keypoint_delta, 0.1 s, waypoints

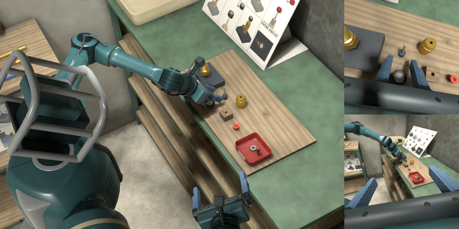R -19 1166 792, -4 20 98, 95 -30 10, 110. L -17 1375 1293, 61 72 32, 47 0 -89, 37. Base. Camera 2277, -9 75 66, 99 11 0

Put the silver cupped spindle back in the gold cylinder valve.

R500500500 L521515511 B500500500
